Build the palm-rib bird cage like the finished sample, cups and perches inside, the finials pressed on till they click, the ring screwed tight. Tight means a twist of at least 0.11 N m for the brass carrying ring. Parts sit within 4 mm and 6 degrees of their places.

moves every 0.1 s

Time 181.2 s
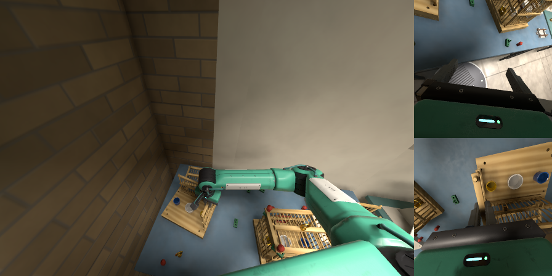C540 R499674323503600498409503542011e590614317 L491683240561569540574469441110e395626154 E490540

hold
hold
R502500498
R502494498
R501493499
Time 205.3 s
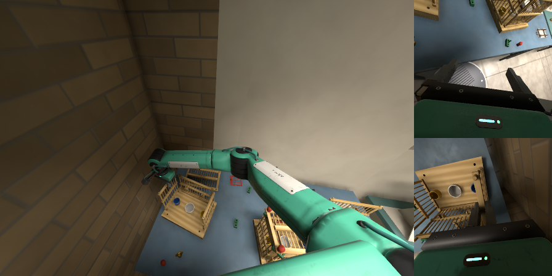C540 R444671348502600498410502543011e532599327 L491683240561569540574469441110e395625153 E490540

R502505499
R502507500
R502506499
R501504499
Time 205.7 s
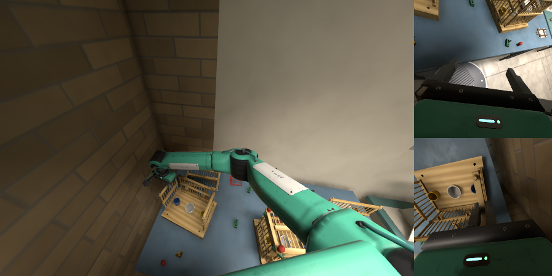C540 R444675348501600498410502543011e532601326 L491683240561569540574469441110e395625153 E490540

R501501499
hold
hold
R501504499
R502508499500500500521
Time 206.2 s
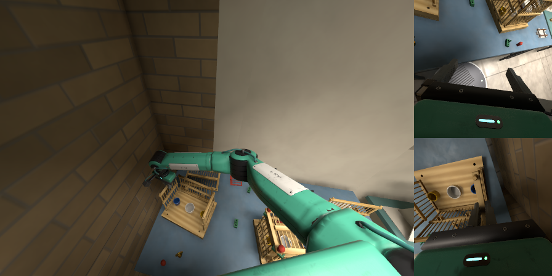C540 R444676348502600498410502543011e531601326 L491683240561569540574469441110e395625153 E490540

R502506499
hold
hold
R501497499
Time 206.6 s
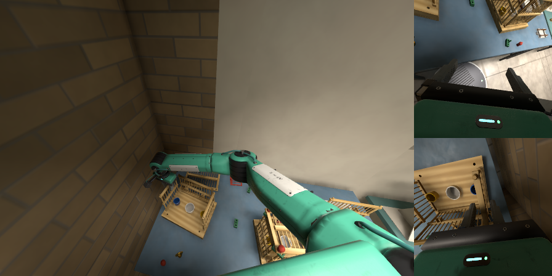C540 R444677348502600498410502543032e531602325 L491683240561569540574469441110e395625153 E490540

R501485499
R501473499
R504471499
R510477499500498500500
